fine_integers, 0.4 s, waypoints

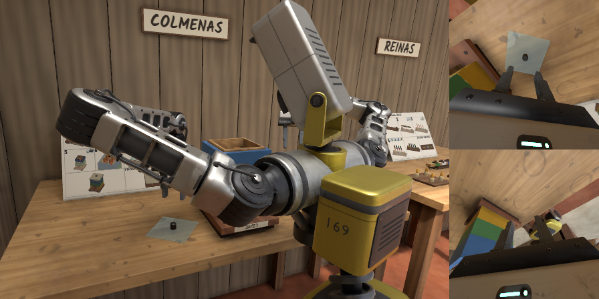R 324 -267 1057, -27 26 -93, -71 -70 1, 43. L 381 182 954, 1 -3 -100, 80 61 -1, 44. Base. Camera -301 548 1292, 75 -61 -25, -62 -79 4
32372,-26689,105681,-27269,11372,5318,4329,38052,18172,95353,13833,27933,-336,4370,0,0,0

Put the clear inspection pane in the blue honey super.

32368,-26665,105713,-27266,11373,5319,4329,38159,18333,85744,13720,28297,-64,4370,10,-2,2
